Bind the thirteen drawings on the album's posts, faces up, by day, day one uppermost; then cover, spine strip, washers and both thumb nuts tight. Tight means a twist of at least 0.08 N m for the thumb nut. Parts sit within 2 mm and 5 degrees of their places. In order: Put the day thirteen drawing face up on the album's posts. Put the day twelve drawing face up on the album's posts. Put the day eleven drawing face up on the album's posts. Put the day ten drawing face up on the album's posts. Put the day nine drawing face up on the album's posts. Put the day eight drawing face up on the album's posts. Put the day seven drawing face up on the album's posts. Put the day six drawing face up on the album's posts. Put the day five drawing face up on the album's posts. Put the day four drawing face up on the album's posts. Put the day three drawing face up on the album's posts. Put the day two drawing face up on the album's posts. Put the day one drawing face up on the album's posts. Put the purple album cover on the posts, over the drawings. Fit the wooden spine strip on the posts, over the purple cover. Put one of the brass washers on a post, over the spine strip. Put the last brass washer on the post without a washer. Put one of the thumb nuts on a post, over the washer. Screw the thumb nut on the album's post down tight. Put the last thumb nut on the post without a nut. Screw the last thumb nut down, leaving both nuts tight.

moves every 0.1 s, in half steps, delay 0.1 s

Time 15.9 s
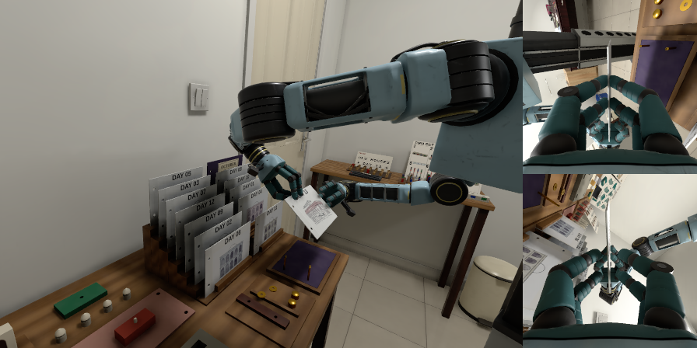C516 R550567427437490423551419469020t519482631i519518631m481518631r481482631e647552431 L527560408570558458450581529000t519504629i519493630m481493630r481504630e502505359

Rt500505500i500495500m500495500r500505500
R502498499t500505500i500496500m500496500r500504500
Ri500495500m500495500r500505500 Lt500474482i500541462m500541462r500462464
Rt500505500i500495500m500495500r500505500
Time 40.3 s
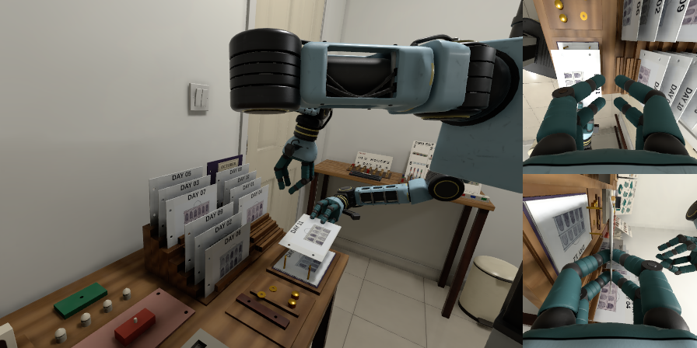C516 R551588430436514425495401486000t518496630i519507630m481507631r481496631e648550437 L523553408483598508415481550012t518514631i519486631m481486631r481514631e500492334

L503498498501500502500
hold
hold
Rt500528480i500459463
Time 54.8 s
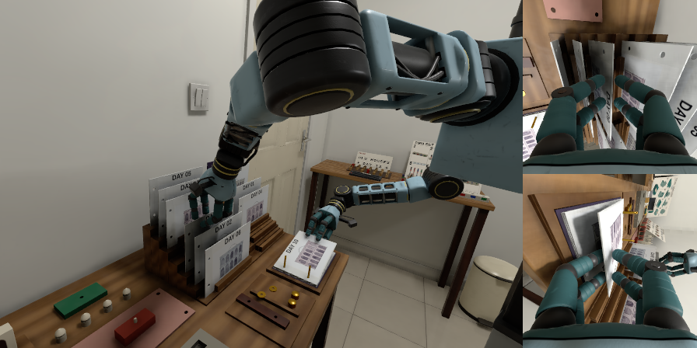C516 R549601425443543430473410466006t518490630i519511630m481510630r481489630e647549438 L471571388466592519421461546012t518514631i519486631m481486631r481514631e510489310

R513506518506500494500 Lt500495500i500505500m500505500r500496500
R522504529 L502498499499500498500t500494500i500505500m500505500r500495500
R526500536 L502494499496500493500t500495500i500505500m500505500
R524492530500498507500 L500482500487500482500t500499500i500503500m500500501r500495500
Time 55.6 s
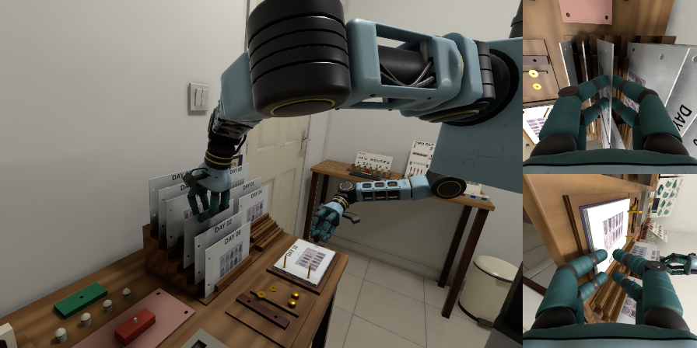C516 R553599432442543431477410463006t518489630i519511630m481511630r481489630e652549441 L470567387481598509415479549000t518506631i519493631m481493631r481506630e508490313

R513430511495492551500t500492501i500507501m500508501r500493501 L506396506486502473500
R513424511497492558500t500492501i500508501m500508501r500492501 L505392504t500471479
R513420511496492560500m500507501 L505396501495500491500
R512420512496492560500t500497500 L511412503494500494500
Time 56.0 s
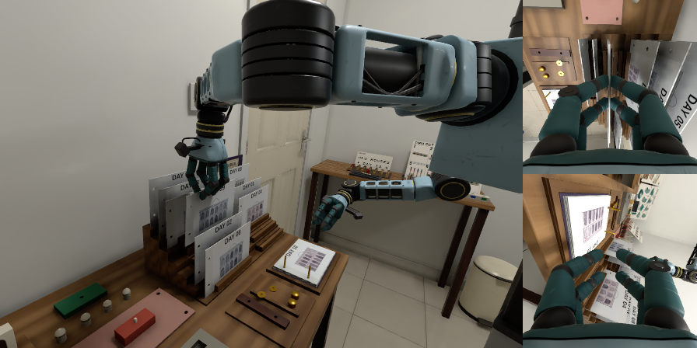C516 R555588434436526428503407464019t518482631i519517631m481517631r481483631e655551440 L471552388495600502414495551000t518504630i519494630m481494630r481505630e506490317

R510420513493490560500 L520432507493500492500
R510424513494490557500t500499500e485496497 L539460514488500484500e488492530
R512430512495492551500e483496503 L560488523484500472500
R512444509497494541500 L588512534477500460500
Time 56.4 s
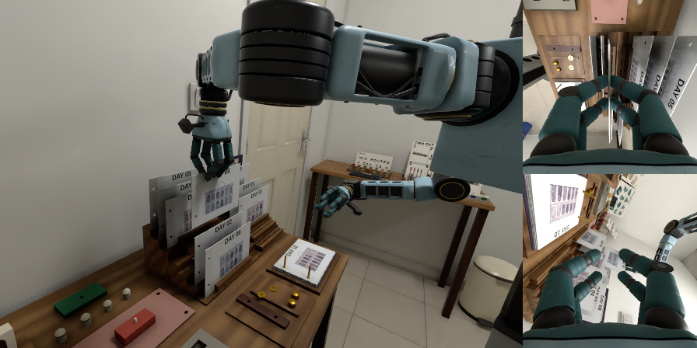C516 R556576436435504424533411467023t518480631i519520631m481520631r481480631e655551439 L474542389501600498414502551000t518504630i519494630m481494630r481505630e505489319

R510458506498496532500 L610528542471500450500
R506474503498496520500 L625538547466500443500
R503484501 L631544548464500440500
R500492500499498505500 L635546548464500440500
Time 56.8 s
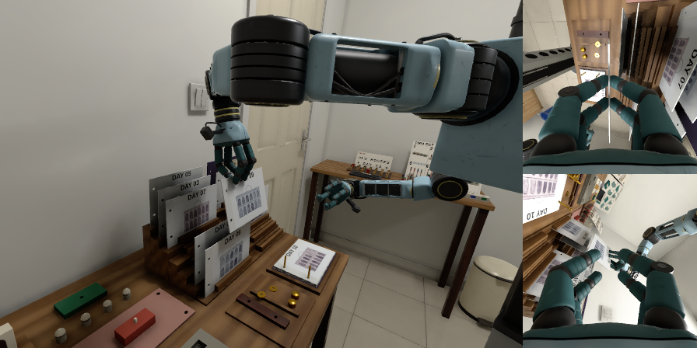C516 R557569437437493423547417469024t518480631i519520631m481520631r481480631e653550439 L491546395526595483418531548000t518504630i519494630m481494630r481505630e501490330

L639548550464500440500
L639550550465500441500
L633550549466500443500
L615544541471500450500
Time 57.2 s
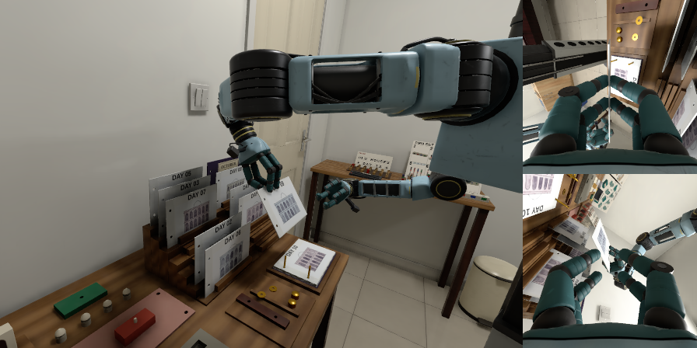C516 R557568437437491423549418470024t518480631i519520631m481520631r481480631e653550439 L511554403554577467433563539000t518504630i519493630m481494630r481505630e499496346

L594536533477498460500
L565524520485498474500t500472480i500542461
L541514511491498484500
L524506505
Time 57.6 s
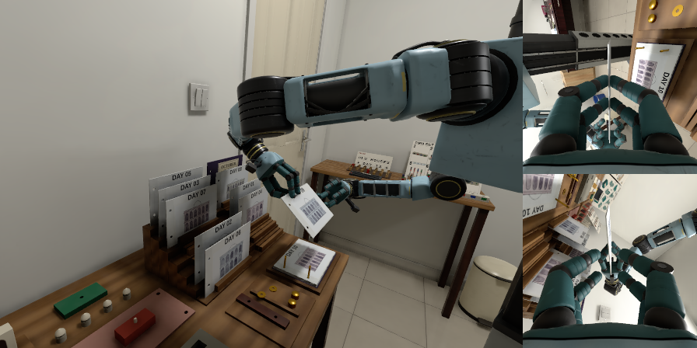C516 R557569437437491423549418470024t518480631i519520631m481520631r481480631e653550439 L525559408568560458448580530000t518504630i519494630m481494630r481505630e502503358

hold
hold
hold
hold
hold
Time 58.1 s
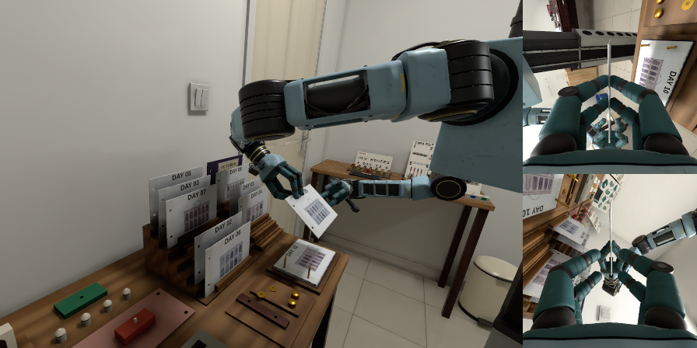C516 R557569437437491423549418470024t518480631i519520631m481520631r481480631e652550439 L527559409570558458450582529000t518504630i519494630m481494630r481505630e502504359

R500498493
R495496484
R484494470501500502500
R474490460
R469488451
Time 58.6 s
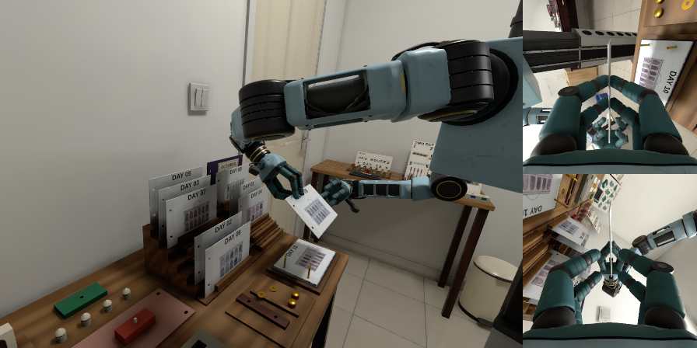C516 R556568435437491423549418470024t518480631i519520631m481520631r481480631e652551438 L527559409570558458450582529000t518504630i519494630m481494630r481505630e502504359

R470490453501502502500
R479492464
R486494476t500505500i500495500m500495500r500505500
hold
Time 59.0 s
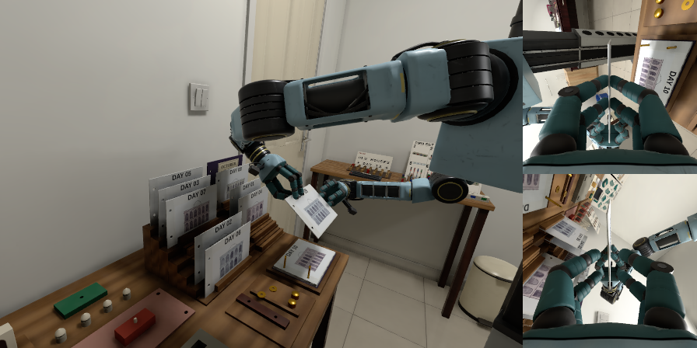C516 R551567428437491423549419469024t518480631i519520631m481520631r481480631e650551435 L527559408570558458450582529000t518504630i519494630m481494630r481505630e502504359

Rt500505500i500495500m500495500r500505500
Rt500505500i500495500m500495500r500505500
Rt500505500i500495500m500495500r500505500
Rt500505500i500495500m500495500r500505500 Lt500473481m500541462
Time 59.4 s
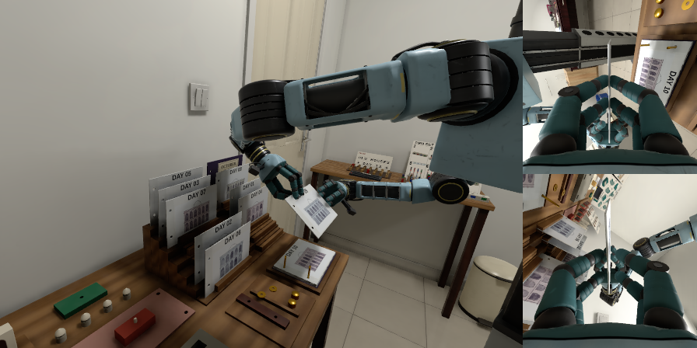C516 R550567427437491423549419469013t518486631i519515631m481515631r481485631e650552434 L527559408570558458450582529000t518504630i519494630m481494630r481505630e502505359

Rt500505500i500495500m500495500r500505500
Rt500505500i500495500m500495500r500505500
Rt500506500i500495500m500495500r500505500
Rt500501500i500497500m500497500r500503500
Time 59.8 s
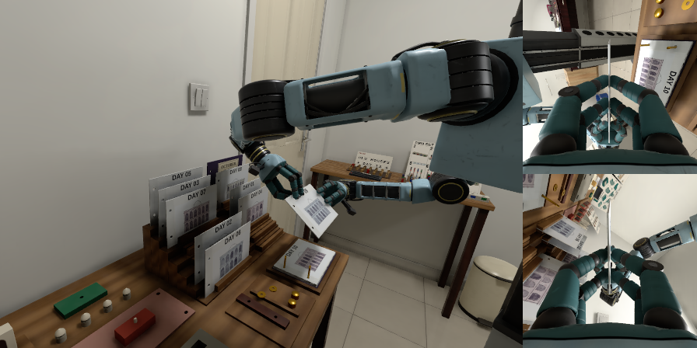C516 R550567427437491423549419469002t518492631i519509631m481509631r481491631e650552434 L527559408570558458450582529000t518505630i519494630m481494630r481505630e502505359

Rt500512493i500482490m500482490r500518490 L503500498500500500500
Rt500523484i500466475m500467475r500533475
Rt500531476i500458461m500459462r500542461
Rt500529478i500460463r500540463 L502498499
Rt500528479m500461464 L500498500t500479487i500535473m500534474r500468476
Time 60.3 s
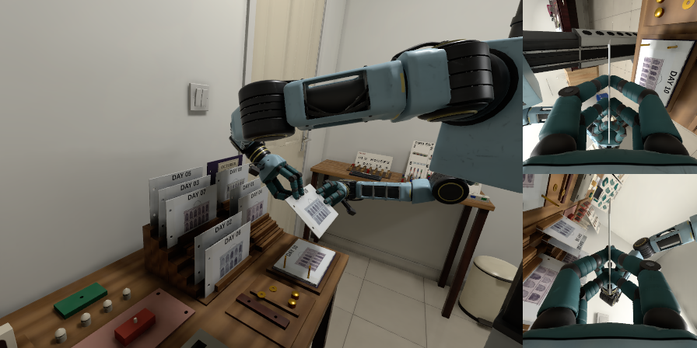C516 R550567427437491423549419469000t518495630i519506630m481505630r481494630e650552434 L527559408570558458450582529000t518505630i519494630m481494630r481505630e502505359

Rr500540464 L493492504t500492496i500514493m500513493r500488494
Rt500528480 L488486507t500501500i500499500m500499500r500501500
R505502501 L479478512502500503500t500503500i500497500m500497500r500503500
R508504502501498497500 L476474514504500507500t500505500i500495500m500496500r500505500
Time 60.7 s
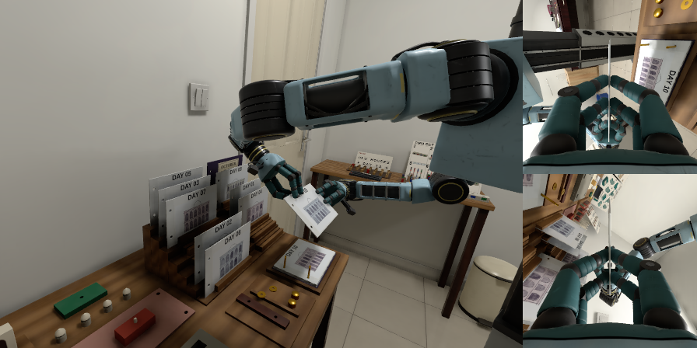C516 R550566427437491423549419469000t518495630i519506630m481505630r481494630e650552434 L526559409570558458450582529000t518506630i519492631m481492631r481507630e502505360

R506510503499498494500 L479476512510500517500t500512500i500489500m500489500r500512500
R504516502497500488500 L488480507517500529500t500512500
R505526504494502478500 L496484500525500543500t500508501i500493500m500493500e484460454
R505534504492502470500 L502484496533500555500m500497500
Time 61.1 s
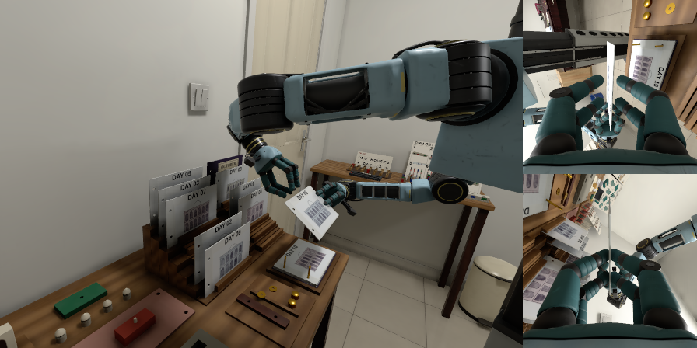C516 R550568427437493423546417470000t518495630i519506630m481505630r481494630e650551434 L523556411564566461443575534019t518518630i519483631m481483631r481517630e502502359

R508544505489502465500 L508486493537500562500
R506548506488504460500 L508486490540500567500t500495500i500505500m500504500r500496500
R507552508487504459500 L510486489542500568500r500496501
R509550507486504457500 L510486489543500570500m500504500
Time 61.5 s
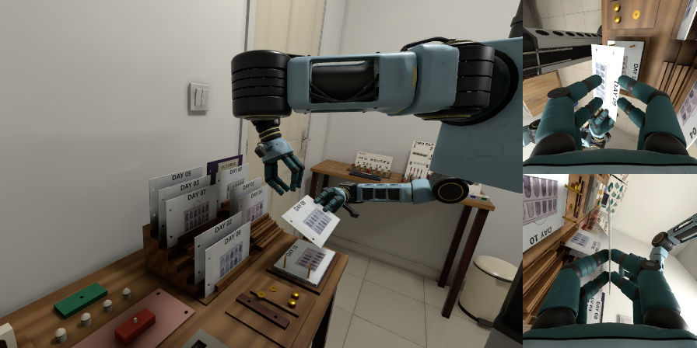C516 R551575428435501424529408474000t518495630i519506630m481505630r481494630e651551435 L522554410537590476423544545018t518517631i519483631m481483631r481518631e499495349

R509550507486504457500 L511488491543500570500t500497499i500504499m500504499r500497499
R507550508487504459500 L513490490541500566500t500491497i500513495m500513495r500488495
R505544509489504462500 L512492493536500558500t501500500i500500501m500501500r500499500
R505538509491502466500 L510494494530502547500t500502501i500498501m500498501
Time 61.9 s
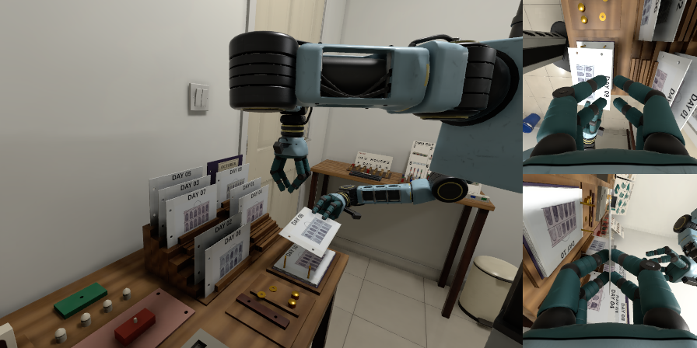C516 R551584429435510425507402481000t518495630i519506630m481505630r481494630e651551436 L523553409501600498414502550003t518510630i519491629m481491629r481511629e500492338

R504528507494502474500 L507494496520500534500i500494502
R503520505496502481500 L505496497513500522500t500502501
R504512502 L503496498507500512500
L503498498
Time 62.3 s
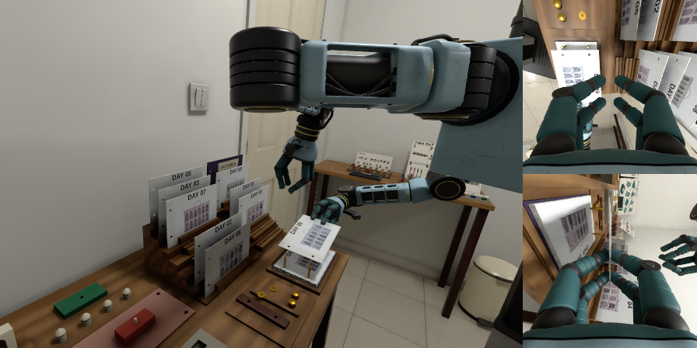C516 R551589430436516425493401485000t518495630i519506630m481505630r481494630e649550438 L523553409482598509415480550011t518514631i519487631m481487631r481514631e500492335

hold
hold
hold
R501498497 L495498508
R499500494 L481496516501500502500
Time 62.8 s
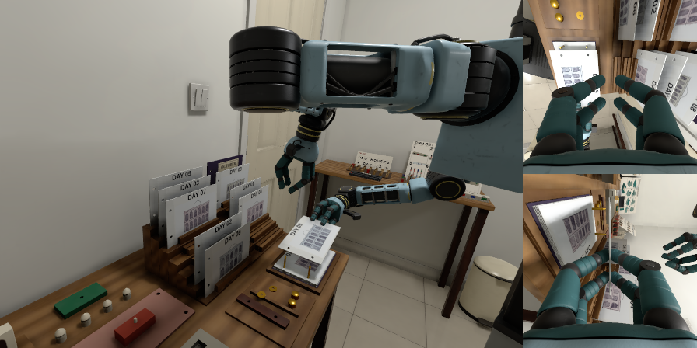C516 R552589431436517425492402485000t518495630i519506630m481505630r481494630e650550438 L523553409481598510416479550012t519514631i519486631m481486631r481514631e500492334

R494502485 L461494532503500505500
R490506478500498500500 L440492547504500507500
R490506478 L418488565506500510500e495490535
R492506482 L401484580507500512500e495492542
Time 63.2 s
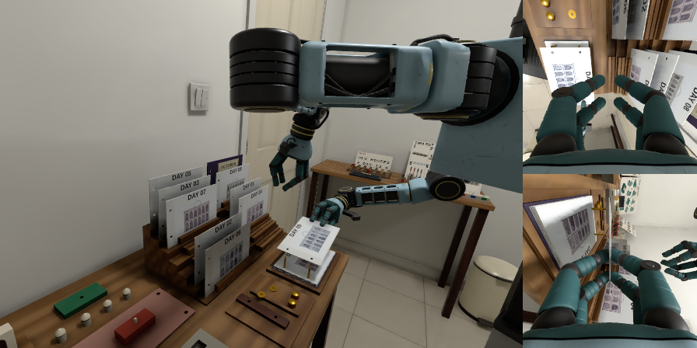C516 R551590429436517425492402485000t518495630i519506630m481505630r481494630e649550437 L518552413480597511416477549012t519514631i519486631m481486631r481514631e500492336

R498510489 L391484587508500514500e495492551
R501514495 L389486591508500514500
R499514498 L386486590508500514500
R498512501 L386488586509500516500
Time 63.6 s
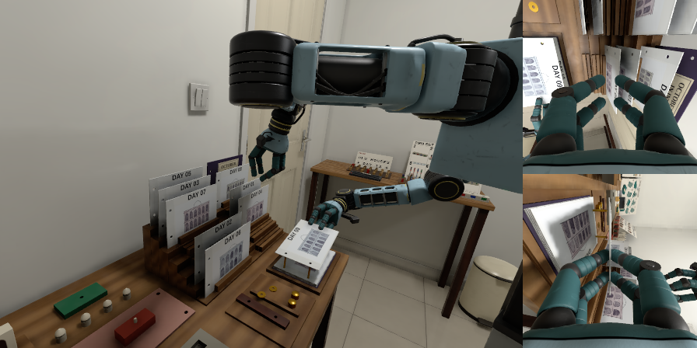C516 R549591427436517425492402485000t518495630i519506630m481505630r481494630e647550436 L502550425474596513417471549012t519514631i519486631m481486631r481514631e499491343

R503512498 L392486577508500514500
R511512496 L403486569510500513500
R511516496t500527481i500460463r500540463 L427488553
R507518500 L450492537505500509500
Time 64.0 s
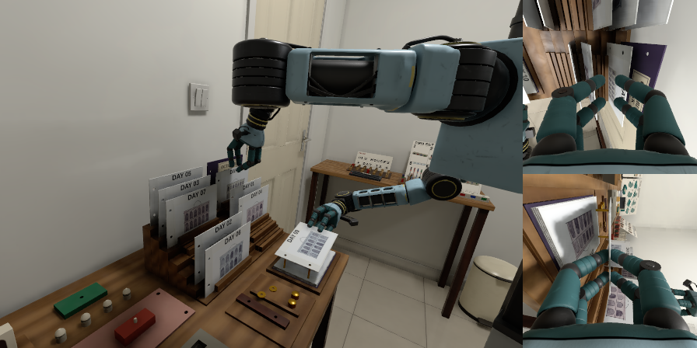C516 R549594427436517425492401485000t518495630i519506630m481505630r481494630e645550436 L484549438469594517419465547012t519514631i519486631m481486631r481514631e499491352

R503518501 L473496521
R500516500
R501512497
hold
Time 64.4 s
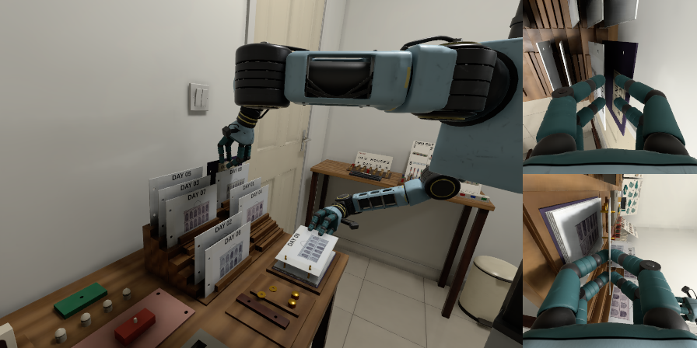C516 R550597427436517425492401485000t518495630i519505630m481505630r481494630e644549436 L477548443466592518421461547012t519514631i519486631m481486631r481514631e500491356

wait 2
R503498501
hold
Rt500521487i500467474m500468475r500533474
R502498499502500496500t500508496i500487493m500487493r500513493 L503504501
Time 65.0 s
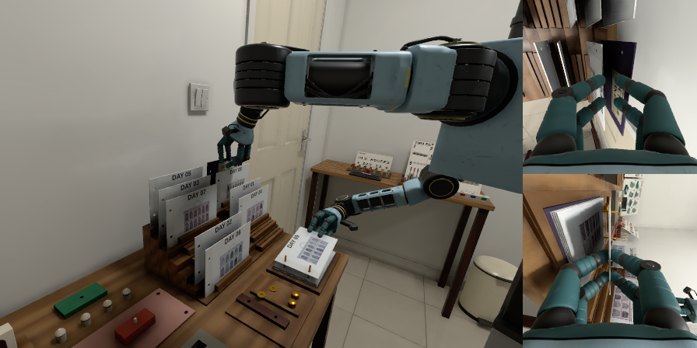C516 R550597427436517425492402485000t518495630i519505630m481505630r481494630e643549436 L477548443465592519421461547012t519514631i519486631m481486631r481514631e500491356

R502500499508500490500t500499500i500501500m500501500r500499500 L504510500
R501504497516500484500t500497500i500503500m500503500r500497500e523502512 L506522499
R498508497522502478500t500495500i500505500m500505500r500495500 L506530499
R497510495526502473500 L508534498
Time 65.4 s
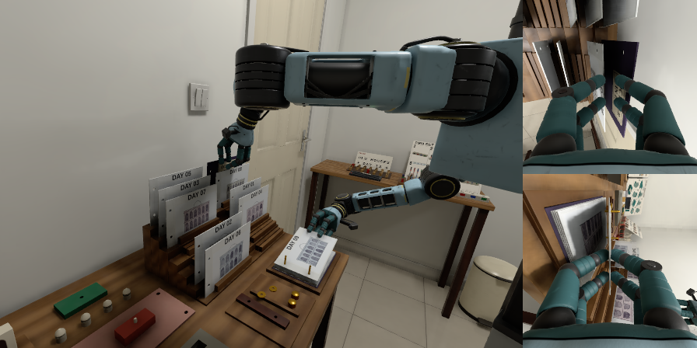C516 R549598427437522426488403481000t518492630i519508631m481508631r481492631e644549437 L477550443465592519421461547012t519514631i519486631m481486631r481514631e500492356

R497512495528502472500 L508534498
R497514495524502474500 L507526496
R498512497519502482500 Lt500495500i500505500m500504500r500495500
R506510506512502488500
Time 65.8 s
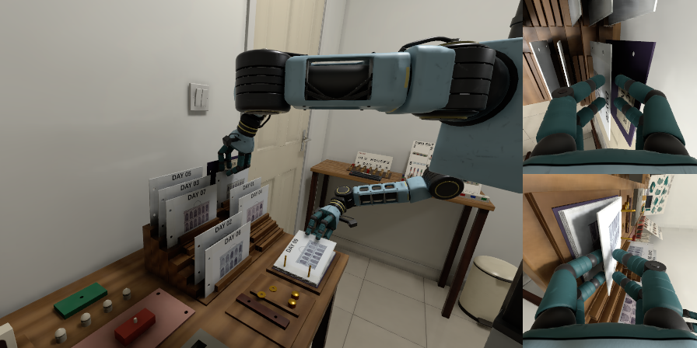C516 R548600426441541430474409468007t518488630i519511631m481511630r481488631e648549439 L478555443465592518421461547012t519514631i519486631m481486631r481514631e500494356

R514506515506500494500 Lt500494500m500504500r500495500
R523502528 L503498501498500497500t500494500i500505500m500504500r500495500
R528498535 L503494501495500491500t500495500i500505500m500504500r500495500
R525492531501498506500 L499484503489500481500t500499500i500499500m500504500r500495500
